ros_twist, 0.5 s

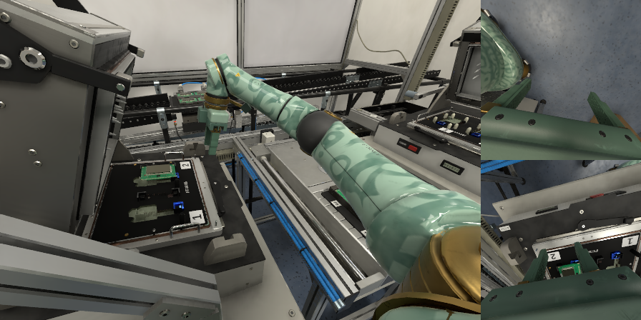R 644 -349 977, 8 20 -98, -93 38 0, 52. L 40 473 559, 0 0 -100, 27 96 0, 110. Base. Head -42 33. Camera 184 -60 1276, 62 -56 -55, -67 -74 0

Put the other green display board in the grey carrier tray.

right_twist: {linear: {x: 0.089, y: 0.205, z: -0.007}, angular: {x: 0.01, y: 0.00, z: 0.00}}
right_gripper: {position: 0.052}
left_twist: {linear: {x: 0.000, y: 0.000, z: 0.000}, angular: {x: 0.00, y: 0.00, z: 0.00}}
left_gripper: {position: 0.110}
cmd_vel: {linear: {x: 0.000, y: 0.000}, angular: {z: 0.000}}
head: {pan: 0.00, tilt: 0.00}
